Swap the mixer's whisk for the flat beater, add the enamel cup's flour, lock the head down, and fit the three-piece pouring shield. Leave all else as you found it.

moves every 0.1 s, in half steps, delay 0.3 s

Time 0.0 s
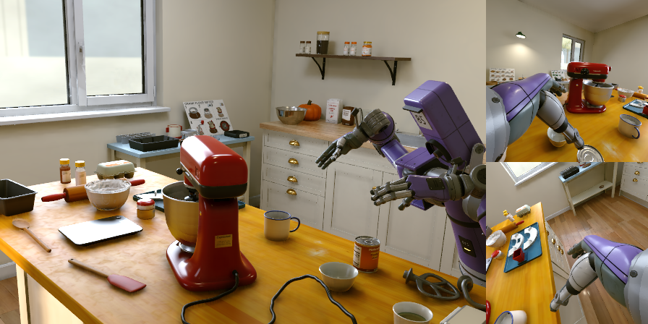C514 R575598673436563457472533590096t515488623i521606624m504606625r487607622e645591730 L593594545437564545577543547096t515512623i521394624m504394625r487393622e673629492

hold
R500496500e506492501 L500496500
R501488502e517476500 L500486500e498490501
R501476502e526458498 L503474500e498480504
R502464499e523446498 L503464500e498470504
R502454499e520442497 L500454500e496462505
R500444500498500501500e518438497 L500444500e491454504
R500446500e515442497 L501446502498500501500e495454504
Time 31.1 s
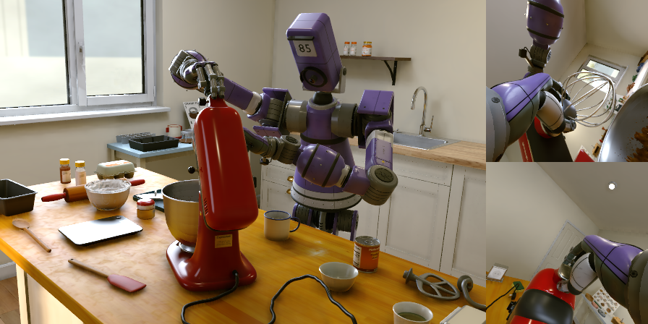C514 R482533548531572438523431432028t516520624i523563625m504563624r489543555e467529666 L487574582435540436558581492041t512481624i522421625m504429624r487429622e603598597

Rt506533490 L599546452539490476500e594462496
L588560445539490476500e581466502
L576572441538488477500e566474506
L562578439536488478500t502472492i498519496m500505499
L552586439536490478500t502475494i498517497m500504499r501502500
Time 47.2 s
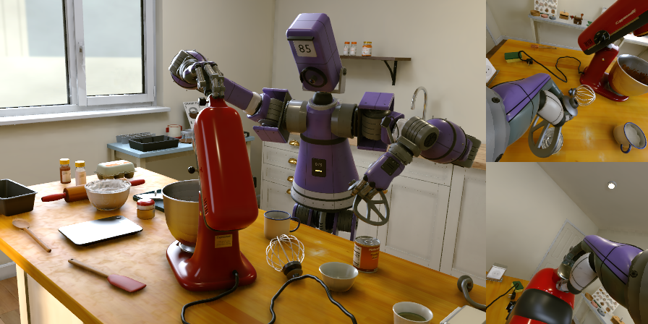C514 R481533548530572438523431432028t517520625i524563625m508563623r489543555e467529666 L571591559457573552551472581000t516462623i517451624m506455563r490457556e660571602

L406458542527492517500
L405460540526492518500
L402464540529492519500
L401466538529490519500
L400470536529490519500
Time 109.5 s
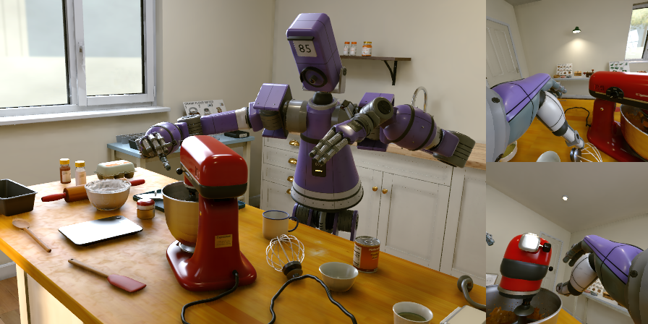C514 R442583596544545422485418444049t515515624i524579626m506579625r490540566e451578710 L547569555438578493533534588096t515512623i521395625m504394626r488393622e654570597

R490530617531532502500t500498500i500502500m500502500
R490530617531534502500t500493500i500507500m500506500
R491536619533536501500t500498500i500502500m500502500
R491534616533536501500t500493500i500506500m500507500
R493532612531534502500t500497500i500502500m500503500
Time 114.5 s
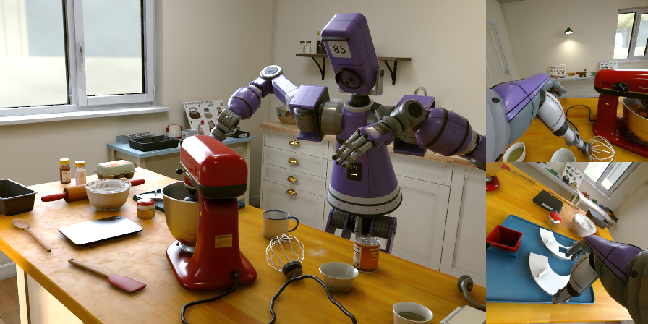C514 R464620708500600500410500456083t515498625i524596626m506596625r490540566e531534766 L562570548438578500543534584096t515512623i521395625m504394626r488393622e672570577

hold
hold
hold
hold
hold
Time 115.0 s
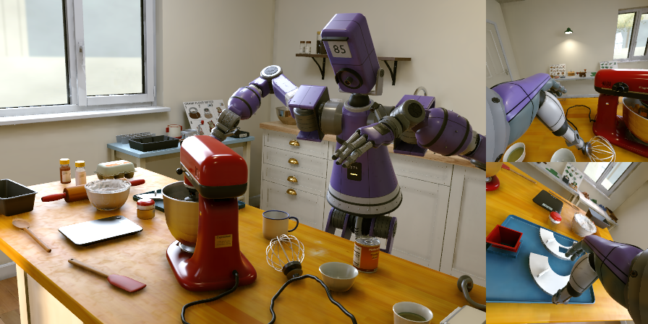C514 R464620708500600500410500456083t515498625i524596626m506596625r490540566e531534766 L562570548438578500543534584096t515512623i521395625m504394626r488393622e672570577

hold
hold
hold
hold
hold
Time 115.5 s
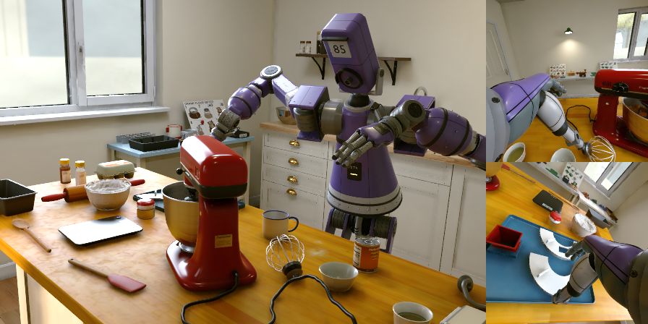C514 R464620708500600500410500456083t515498625i524596626m506596625r490540566e531534766 L562570548438578500543534584096t515512623i521395625m504394626r488393622e672570577

hold
hold
hold
hold
hold
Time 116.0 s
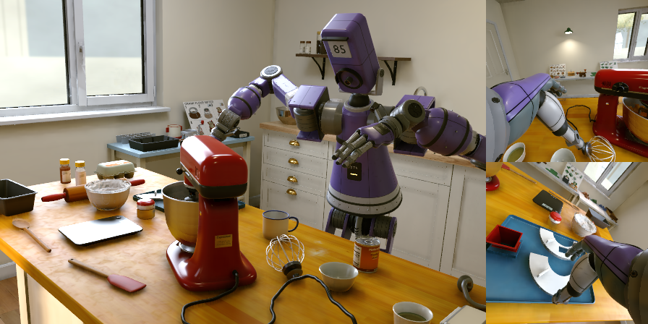C514 R464620708500600500410500456083t515498625i524596626m506596625r490540566e531534766 L562570548438578500543534584096t515512623i521395625m504394626r488393622e672570577

hold
hold
hold
hold
hold
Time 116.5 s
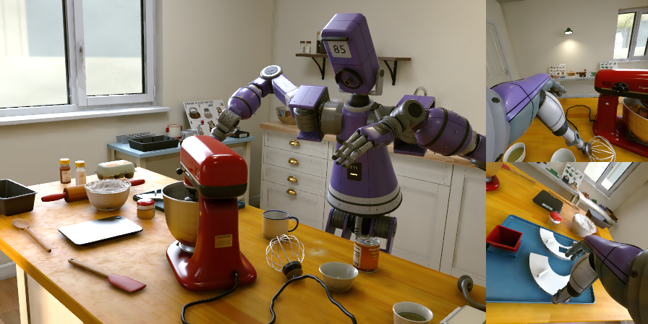C514 R464620708500600500410500456083t515498625i524596626m506596625r490540566e531534766 L562570548438578500543534584096t515512623i521395625m504394626r488393622e672570577

hold
hold
hold
hold
hold
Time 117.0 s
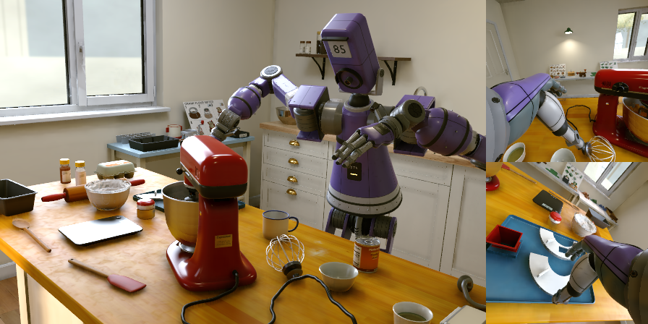C514 R464620708500600500410500456083t515498625i524596626m506596625r490540566e531534766 L562570548438578500543534584096t515512623i521395625m504394626r488393622e672570577

hold
hold
hold
hold
hold
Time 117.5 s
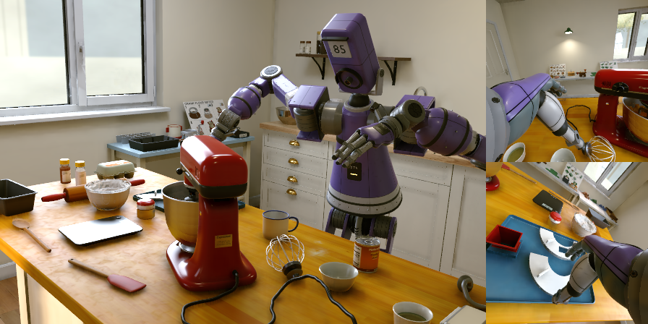C514 R464620708500600500410500456083t515498625i524596626m506596625r490540566e531534766 L562570548438578500543534584096t515512623i521395625m504394626r488393622e672570577

hold
hold
hold
R497524500498504501500t500502500m500498500
R496550498500508503500t500504500i500497500m500495500
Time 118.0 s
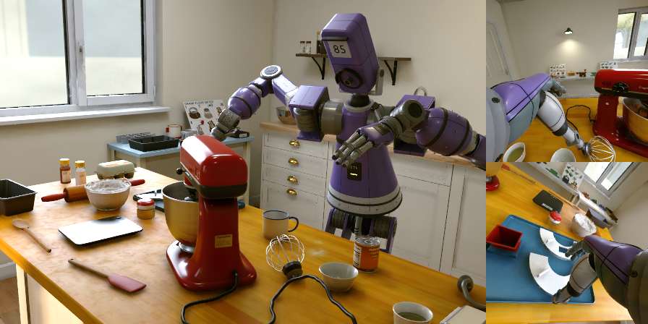C514 R464620708500600500410500456083t515498625i524596626m506596625r490540566e531534766 L562570548438578500543534584096t515512623i521395625m504394626r488393622e672570577

R495562496500510503500
R494560499500508503500t500504500m500495500
R496558498498508504500t500504500i500498499
R496556498500508503500i500497500
R497546500i500497500
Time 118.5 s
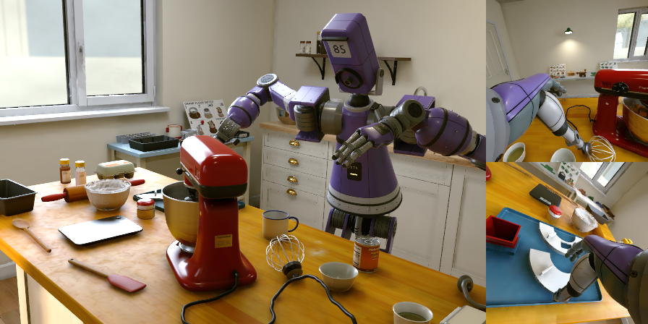C514 R463630708499600499408498461076t515502625i524594626m506591625r490540566e528542768 L562570548438578500543534584096t515512623i521395625m504394626r488393622e672570577

R500536500t500502500i500499500m500499500
R500524500t500506500i500498500m500496500r500500498
R500516500t500499500i500501500m501500500r500499500
Rt500498500i500499500m500501500
R500502500t500497500r500500501
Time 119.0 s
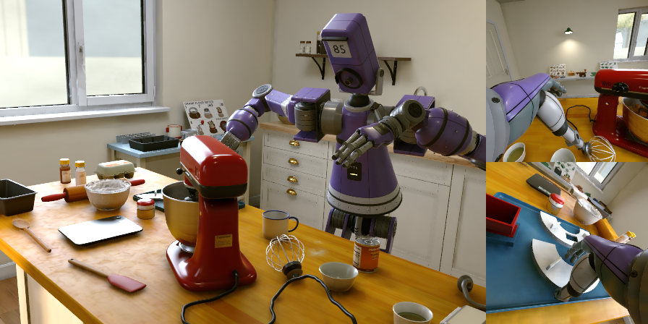C514 R463642708497600499406497465069t515505625i524590626m506588625r490540566e524554768 L562570548438578500543534584096t515512623i521395625m504394626r488393622e672570577

hold
Ri500499500
hold
hold
hold
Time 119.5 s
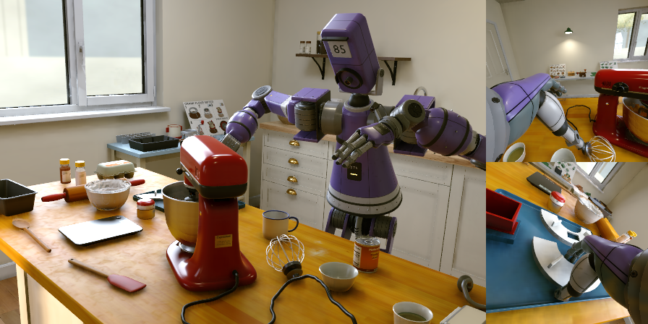C514 R463644708497600499406497465069t515505625i524589626m506589625r490540566e524555768 L562570548438578500543534584096t515512623i521395625m504394626r488393622e672570577

R500502500
hold
hold
hold
hold
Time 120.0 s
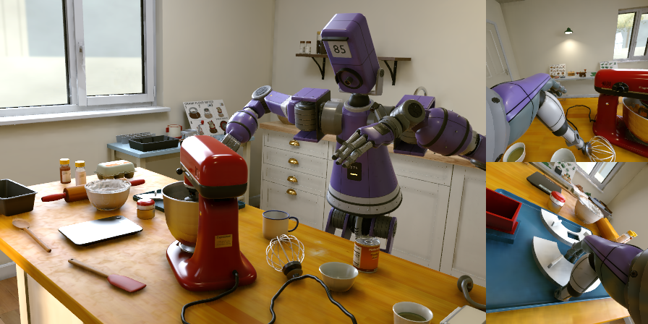C514 R463644708497600499406497465069t515505625i524589626m506589625r490540566e524555768 L562570548438578500543534584096t515512623i521395625m504394626r488393622e672570577

hold
hold
hold
hold
hold
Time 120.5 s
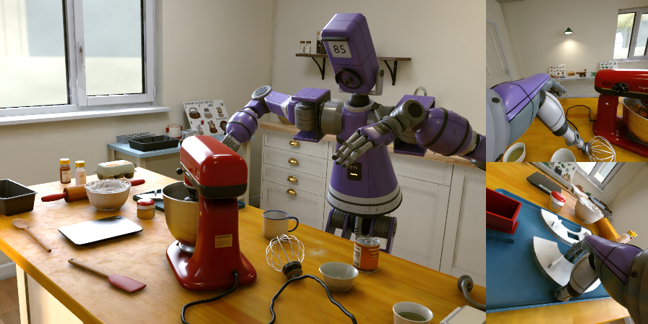C514 R463644708497600499406497465069t515505625i524589626m506589625r490540566e524555768 L562570548438578500543534584096t515512623i521395625m504394626r488393622e672570577

hold
hold
hold
hold
hold
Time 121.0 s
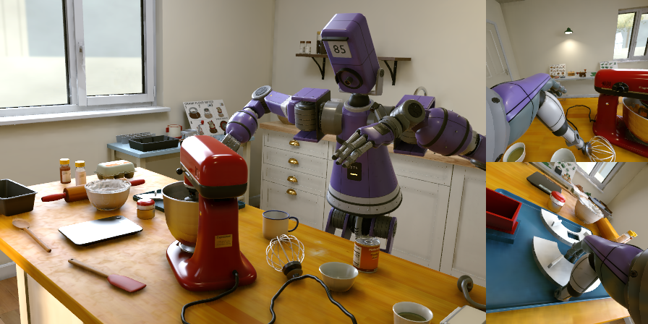C514 R463644708497600499406497465069t515505625i524589626m506589625r490540566e524555768 L562570548438578500543534584096t515512623i521395625m504394626r488393622e672570577

hold
hold
hold
hold
hold
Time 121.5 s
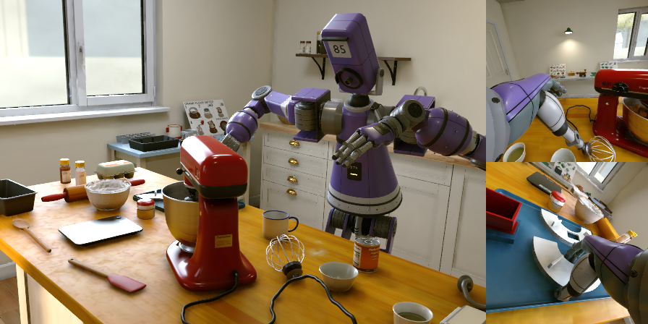C514 R463644708497600499406497465069t515505625i524589626m506589625r490540566e524555768 L562570548438578500543534584096t515512623i521395625m504394626r488393622e672570577

hold
hold
hold
hold
hold
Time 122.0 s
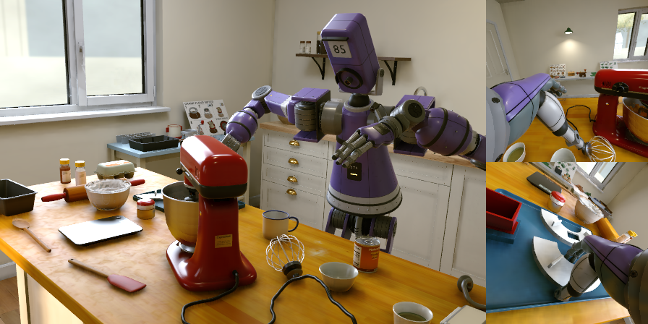C514 R463644708497600499406497465069t515505625i524589626m506589625r490540566e524555768 L562570548438578500543534584096t515512623i521395625m504394626r488393622e672570577

hold
hold
hold
hold
hold
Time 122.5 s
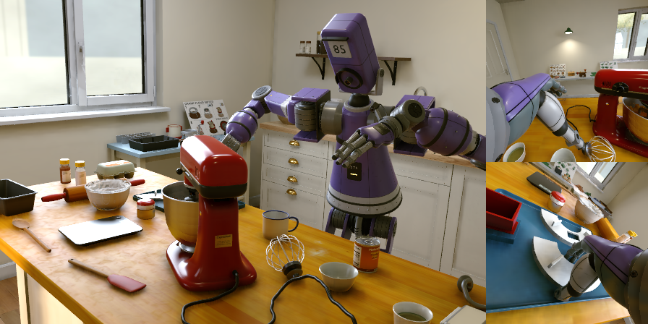C514 R463644708497600499406497465069t515505625i524589626m506589625r490540566e524555768 L562570548438578500543534584096t515512623i521395625m504394626r488393622e672570577

hold
hold
hold
hold
hold
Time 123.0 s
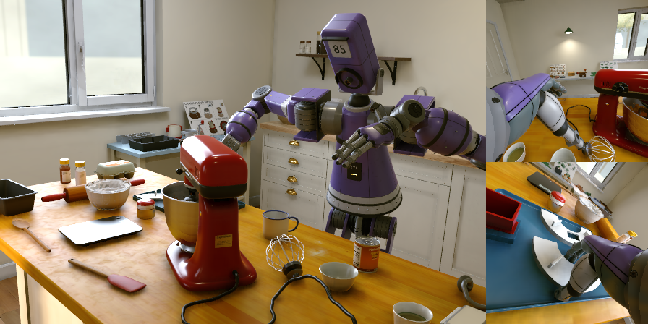C514 R463644708497600499406497465069t515505625i524589626m506589625r490540566e524555768 L562570548438578500543534584096t515512623i521395625m504394626r488393622e672570577

hold
hold
R499502498
R499502498500500497500t500502500i500498500m500497500
Rt501504500i500496500m500495500
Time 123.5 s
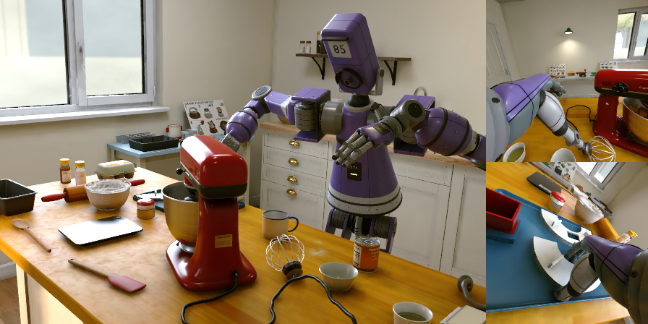C514 R463644708497600499406497465069t515505625i524589626m506589625r490540566e524555768 L562570548438578500543534584096t515512623i521395625m504394626r488393622e672570577

R497502500500500497500t501504500i500496500m500495500
Rt501504500i500496500m500495500
Rt500504500i500496500m500495500
Rt500504500i500496500m500495500
Rt500505500i500495500m500495500
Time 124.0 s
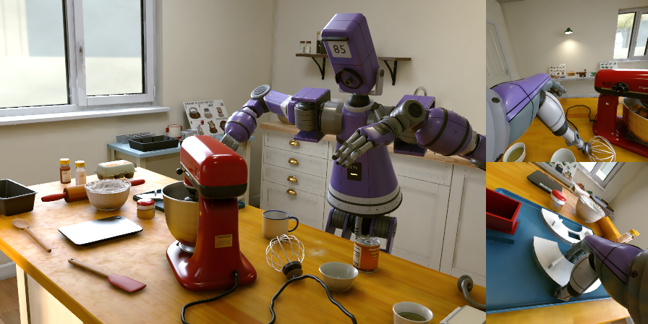C514 R462644708499600500406499465062t515507624i524585626m506584625r490540566e522554768 L562570548438578500543534584096t515512623i521395625m504394626r488393622e672570577

Rt500499500i500495500m500501500
Rt500505500i500498500m500498500
Rt501519498i499493499m500492498r500500498
Rt502532495i499487498m500486496r500500497
Rt503535493i499485497m500484495
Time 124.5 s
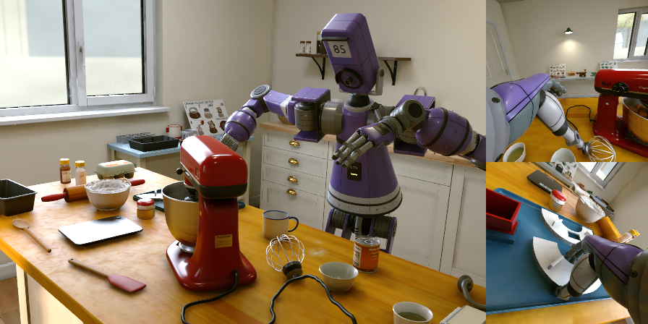C514 R462644708499600500406499465057t515508624i524580626m506581625r490540566e522554767 L562570548438578500543534584096t515512623i521395625m504394626r488393622e672570577

R500500500t503535492i499482497m499482495r500500497
Rt503529492i498479496m499487498r500500497
Rt503528492
Rt502522493i499485497m500492499r500500497
Rt503525491i499489498
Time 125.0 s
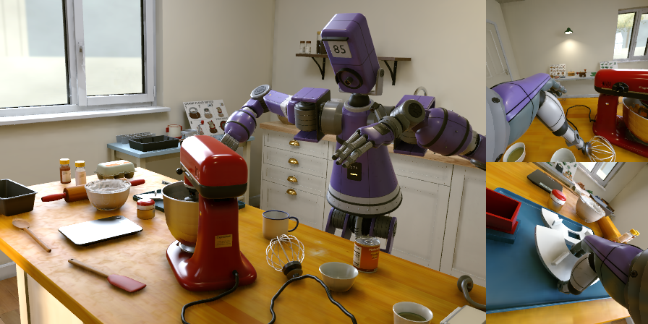C514 R462644708499600500406499465022t515529622i523568623m506563621r490540562e522554767 L562570548438578500543534584096t515512623i521395625m504394626r488393622e672570577

Rt502522493i500493500m500496500r500501497
Ri499496500m500499500
R500496500r500501498
R500492500i499494499r500501498
R500486500
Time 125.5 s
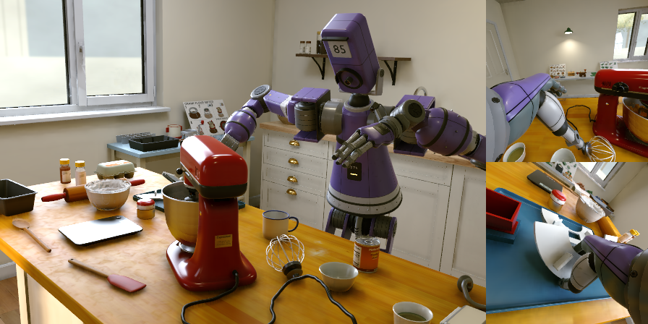C514 R462644708499600500406499465020t515526624i523563623m506559621r490541558e522554767 L562570548438578500543534584096t515512623i521395625m504394626r488393622e672570577

R500480500t503524492i500490498m499491498r500501499e507494502
R499472498t501513496i500494499m499489497e511490504
R499466498t500511496i500497500r500501500
R499460498t501513496i500501501m500490497
R498456497t501517494i500501501m500489496
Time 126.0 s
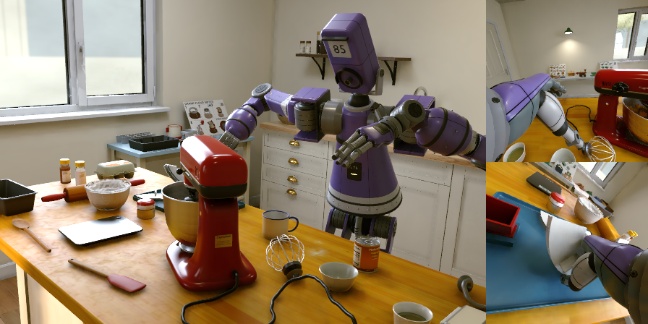C514 R462641708499600500406499465008t516535622i523556622m506560622r490542556e523553768 L562569548437578500543534584096t515512623i521395625m504394626r488393622e672569577

R498468497t502521492i500498499m500488495
Rt502524490i499495498m499487493
R500496500
Rt502526490i499495500m499484493
Ri500497500
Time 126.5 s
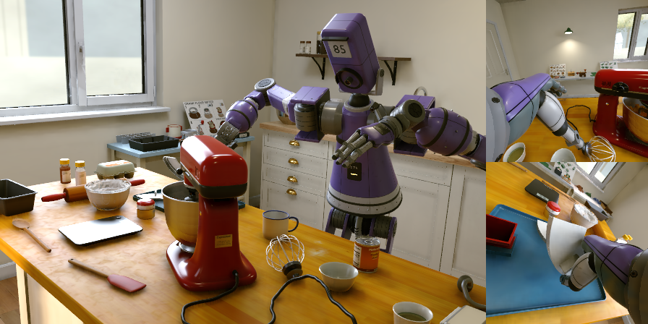C514 R462632707499600500406499465008t515534623i523556623m506558622r490543556e526547768 L562570548438578500543534584096t515512623i521395625m504394626r488393622e672570577

hold
hold
Rt502527489m497484492
hold
hold
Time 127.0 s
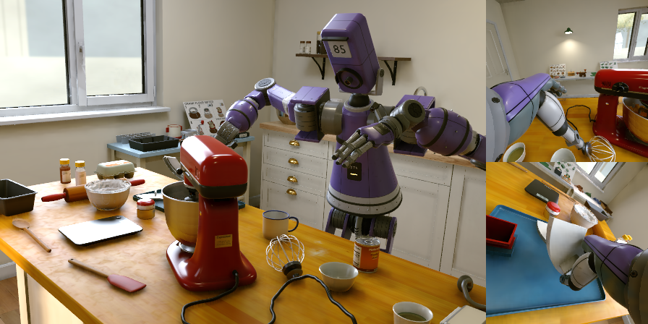C514 R462632707499600500406499465007t515534623i523554623m508557622r490543556e526547768 L562570548438578500543534584096t515512623i521395625m504394626r488393622e672570577

Rt505527489i500499500m501485492
hold
hold
Rm499483491
hold
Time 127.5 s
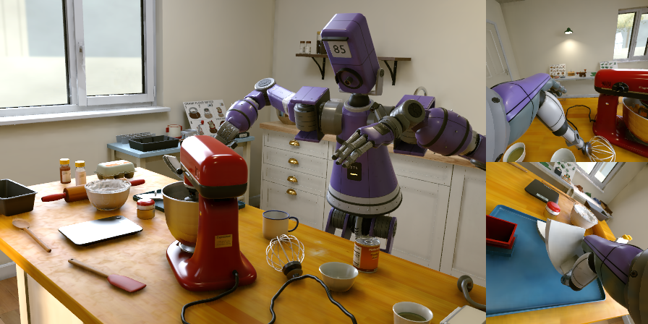C514 R462632707499600500406499465007t513534623i523554623m505558623r490543555e526547768 L562570548438578500543534584096t515512623i521395625m504394626r488393622e672570577

hold
hold
hold
hold
hold
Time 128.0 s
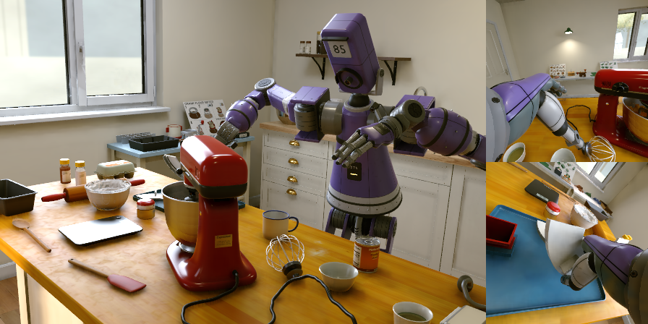C514 R462632707499600500406499465007t513534623i523554623m504557622r491543555e526547768 L562570548438578500543534584096t515512623i521395625m504394626r488393622e672570577

Rt506526488m501483490
hold
hold
hold
hold
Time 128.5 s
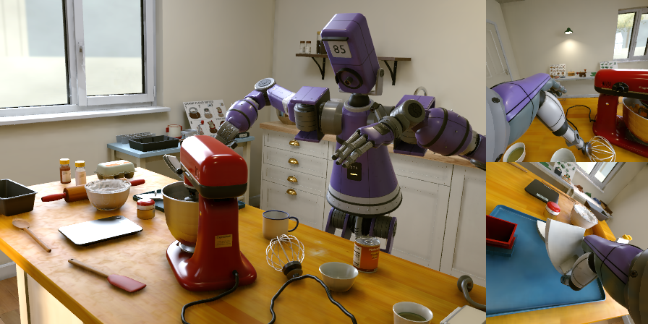C514 R462632707499600500406499465007t513534623i523554623m505557622r490543555e526547768 L562570548438578500543534584096t515512623i521395625m504394626r488393622e672570577

hold
hold
Rt504525490i500499500m499482490
hold
hold
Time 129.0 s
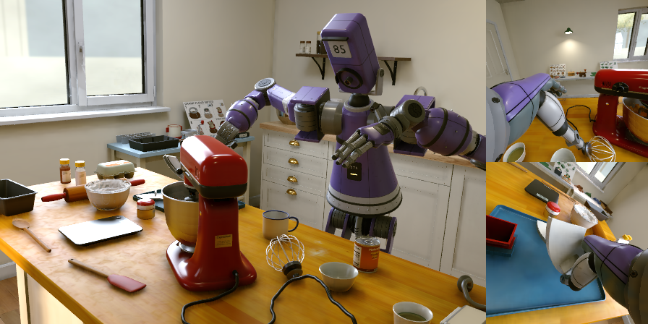C514 R462632707499600500406499465007t515534623i523554623m506557622r490543555e526547768 L562570548438578500543534584096t515512623i521395625m504394626r488393622e672570577

hold
Rm499482488
hold
hold
hold
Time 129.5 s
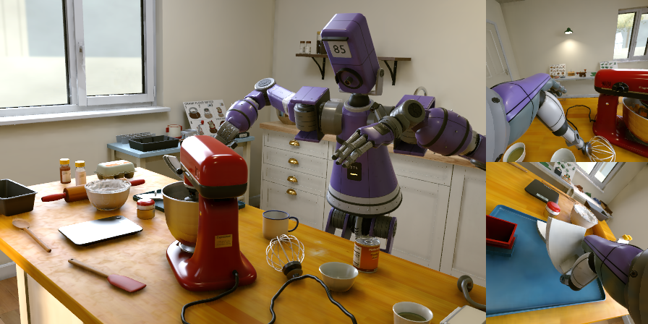C514 R462632707499600500406499465007t515534623i523555624m506557622r490543555e526547768 L562570548438578500543534584096t515512623i521395625m504394626r488393622e672570577

hold
hold
hold
hold
hold
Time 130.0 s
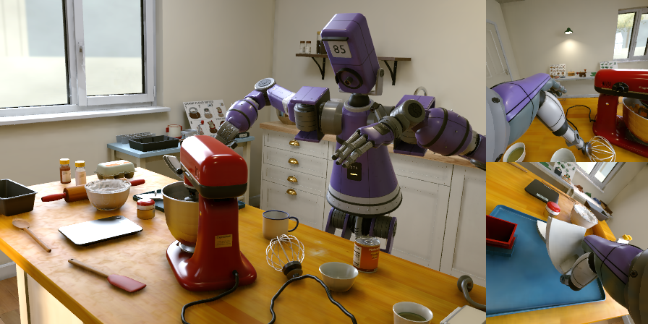C514 R462632707499600500406499465007t515534623i523555624m506557622r490543555e526547768 L562570548438578500543534584096t515512623i521395625m504394626r488393622e672570577

hold
hold
hold
hold
hold
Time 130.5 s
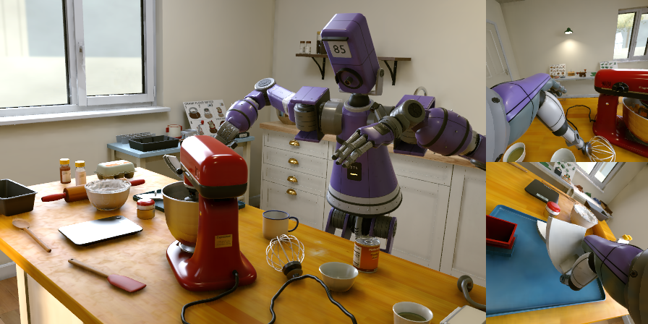C514 R462632707499600500406499465006t515534623i523555624m506556621r490543555e526547768 L562570548438578500543534584096t515512623i521395625m504394626r488393622e672570577

hold
Ri499500500m499483489
hold
hold
hold
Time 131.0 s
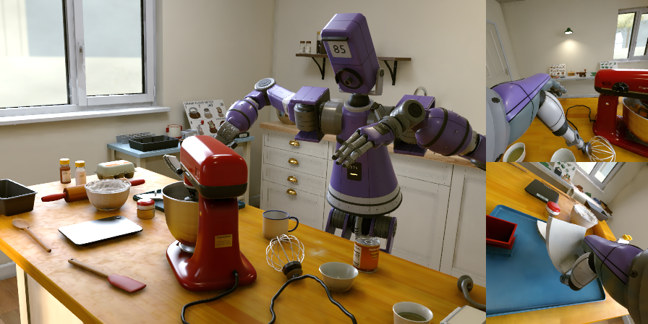C514 R462632707499600500406499465006t515534623i523555624m506556621r490543555e526547768 L562570548438578500543534584096t515512623i521395625m504394626r488393622e672570577

hold
hold
Rt502524490i500498499
hold
hold
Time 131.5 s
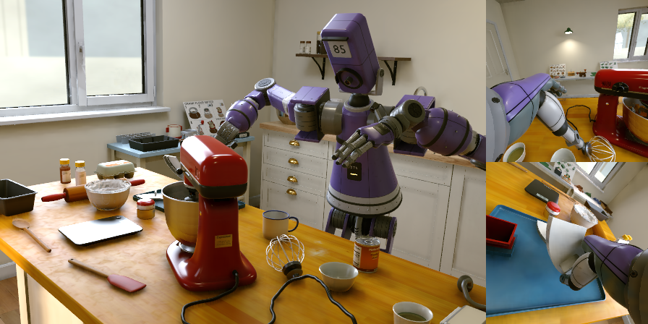C514 R462632707499600500406499465007t515534623i522556624m506556621r490543555e526547768 L562570548438578500543534584096t515512623i521395625m504394626r488393622e672570577

hold
Ri500500501
hold
hold
Ri500497499
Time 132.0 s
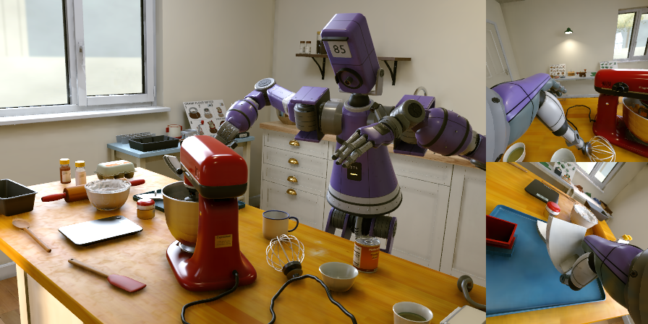C514 R462632707499600500406499465006t515534623i523555623m506556621r490543555e526547768 L562570548438578500543534584096t515512623i521395625m504394626r488393622e672570577

hold
hold
Ri500499499
hold
hold
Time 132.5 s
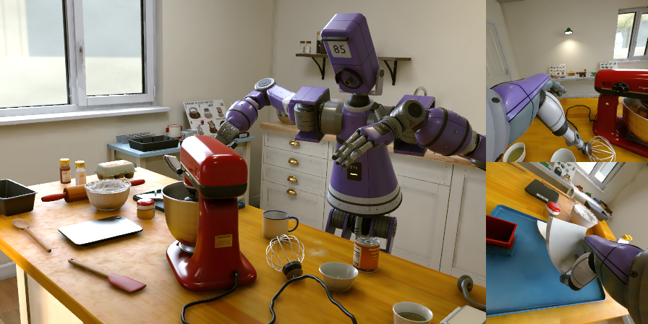C514 R462632707499600500406499465006t515534623i523555624m506556621r490543555e526547768 L562570548438578500543534584096t515512623i521395625m504394626r488393622e672570577

hold
hold
hold
hold
hold
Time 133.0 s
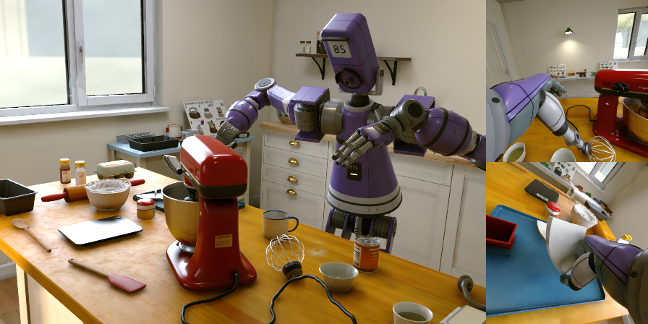C514 R462632707499600500406499465006t515534623i523555623m506556621r490543555e526547768 L562570548438578500543534584096t515512623i521395625m504394626r488393622e672570577

hold
hold
hold
hold
hold
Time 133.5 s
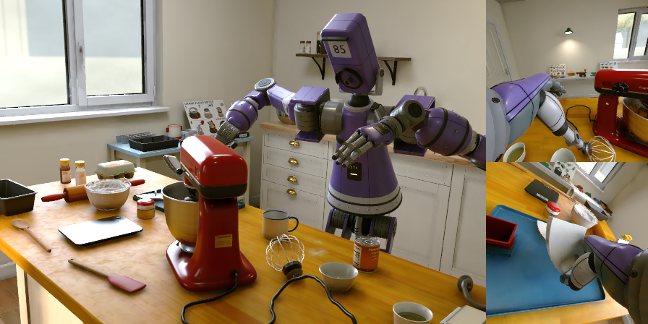C514 R462632707499600500406499465006t515534623i523555623m506556621r490543555e526547768 L562570548438578500543534584096t515512623i521395625m504394626r488393622e672570577

hold
hold
hold
hold
hold
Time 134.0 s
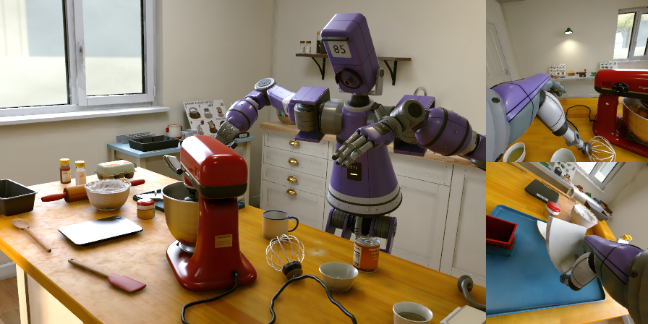C514 R462632707499600500406499465006t515534623i523555623m506556621r490543555e526547768 L562570548438578500543534584096t515512623i521395625m504394626r488393622e672570577

hold
Rt501523491i500500501
hold
hold
Ri500497499
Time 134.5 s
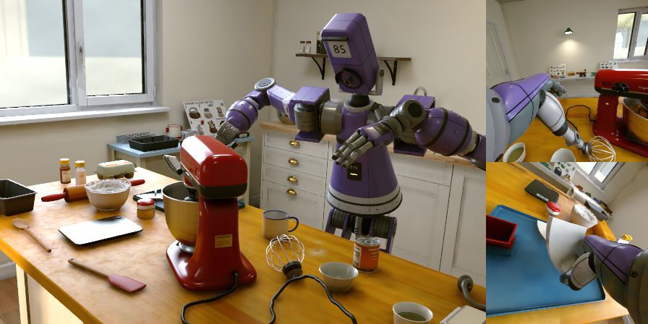C514 R462632707499600500406499465006t515534623i523555623m506556621r490543555e526547768 L562570548438578500543534584096t515512623i521395625m504394626r488393622e672570577

hold
hold
Ri499500500
hold
hold
